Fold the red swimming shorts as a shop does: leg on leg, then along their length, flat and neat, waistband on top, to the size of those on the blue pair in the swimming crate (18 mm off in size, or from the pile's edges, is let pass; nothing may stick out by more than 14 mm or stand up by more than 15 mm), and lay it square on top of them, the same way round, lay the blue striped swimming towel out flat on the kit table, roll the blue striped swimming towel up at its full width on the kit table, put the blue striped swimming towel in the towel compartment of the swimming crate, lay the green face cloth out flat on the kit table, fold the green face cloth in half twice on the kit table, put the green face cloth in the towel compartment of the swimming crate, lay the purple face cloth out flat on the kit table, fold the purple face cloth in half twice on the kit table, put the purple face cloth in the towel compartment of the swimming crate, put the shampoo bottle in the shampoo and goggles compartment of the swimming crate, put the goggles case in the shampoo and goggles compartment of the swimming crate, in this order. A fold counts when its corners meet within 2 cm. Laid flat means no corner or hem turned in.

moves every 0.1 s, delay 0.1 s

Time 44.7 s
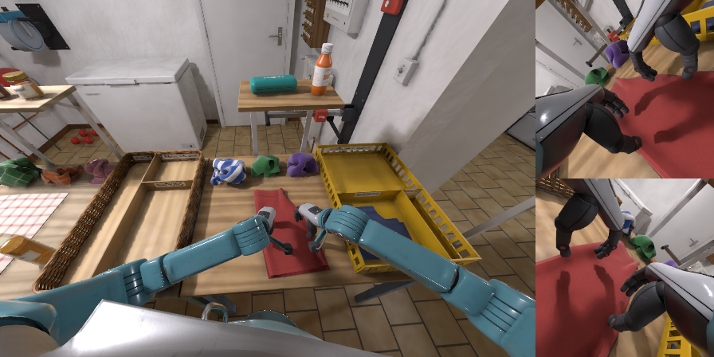C548 R529638321496600500460498592050t515514624i521579625m505580625e600588256 L499637318504600501485502401050t515486624i521420625m504420625e425602269 E509549

R500509500 L501508500
R500508500 L500508500
R500507500 L500508500
R500506500 L500507500
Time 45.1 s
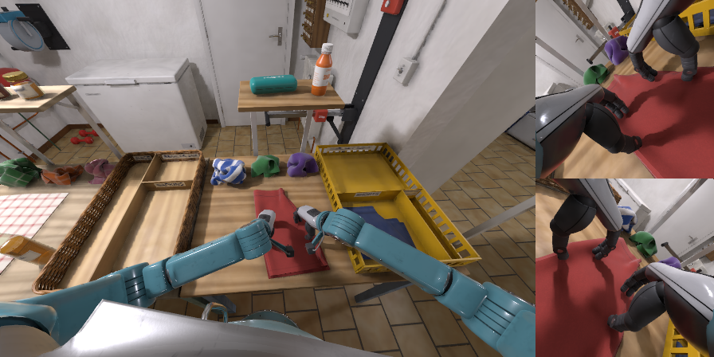C548 R529641321496600500462498592050t515514624i521579625m505580625e599589255 L500641318503600502487502401050t515486624i521420625m504420625e426603267 E509549

R500506500 L500505500
R500505500 L500504500
R500503500 L500503500
R500502500 L500503500
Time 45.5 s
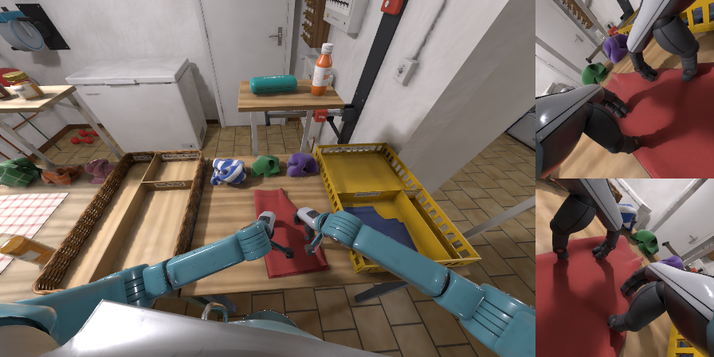C548 R529643321496600500462498592050t515514624i521579625m505580625e598590254 L500643318504600502487502401050t515486624i521420625m504420625e426603266 E509549

R500502500
Lt500501500
Rm499500500
hold
Rt500499500
Rt500503500i500497500m500497500 Lt500498500i500503500m500503500
Rt500507500i500496500m500498500 Lt500493500i500504500m500502500
Rt501520497i500488499m500494499 Lt501480497i500512498m500506499
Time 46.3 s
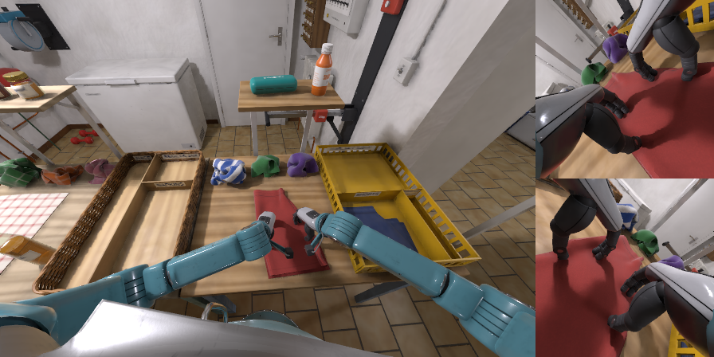C548 R529643321496600500462498592050t515514624i521579625m504579625e598590254 L500643318504600502487502401049t515486624i521421625m504421625e426603266 E509549

Rt503532492i499480496m501490498 Lt503468492i499520496m500511498
Rt503532490i499479495m501487497 L500502500t503468490i499521495m500513497
R500501500t502518494m500489498 Lt502481494m500511498
Rt500501501i500496500m500494500 Lt500498501i500504500
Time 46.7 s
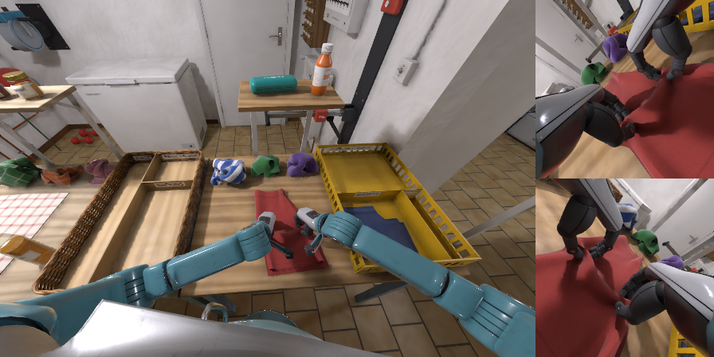C548 R529644321496600500462498592007t517543618i520560622m505569623e598590254 L500644318504600502487502401006t517457618i520440622m504431623e426603266 E509549

Rt499496503i500499501 Lt499503503i500502501m500502501
Rt499493503i500502501m500500501 Lt499507503i500499501m500499501
Rt499487504i501507502m500503502 Lt498514504i501493502m500495502
Rt499483504i501510502m500505502 Lt498517504i501490502m500494502
